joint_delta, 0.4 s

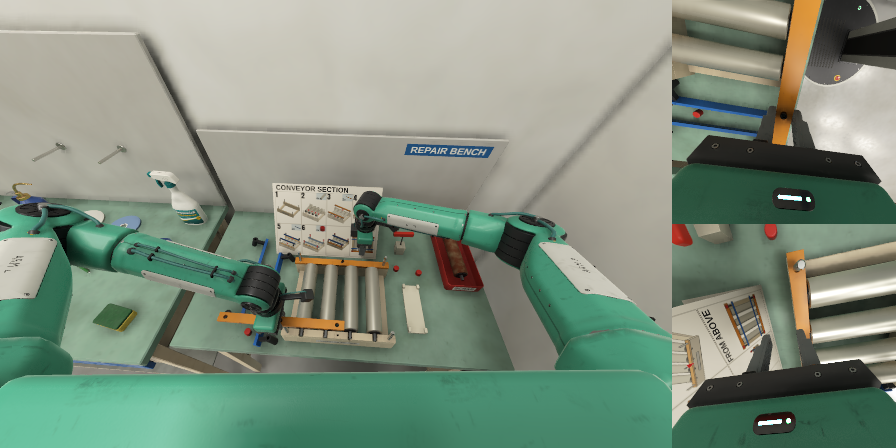R joints 65 26 -89 85 -112 78 -25, 600 -97 1001, 0 1 -100, -100 7 0, 37. L joints 77 42 -116 134 57 -73 6, 334 153 1039, 1 -1 -100, -100 8 -1, 24. Torso joints 887. Base. Camera 135 1 1674, 65 -1 -76, -1 -100 0

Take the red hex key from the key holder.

R513573516468536487391497 L467332541436526462595477 B500500500
